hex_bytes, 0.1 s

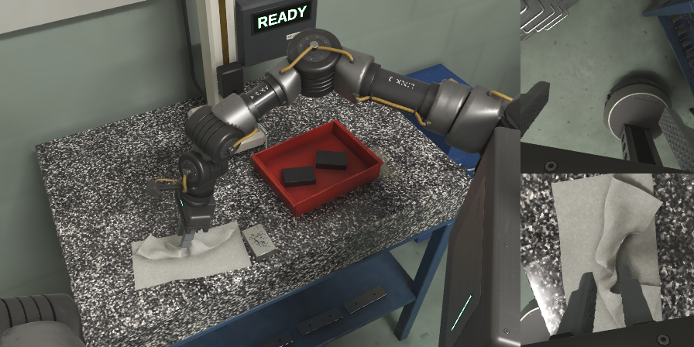R -176 871 653, -28 95 -10, -33 0 94, 23. L -249 673 171, 0 100 0, 32 0 95, 110. Camera 940, -1 72 69, 100 1 0

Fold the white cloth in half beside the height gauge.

7F781F7EB8447EF735C9C800800800800800800000
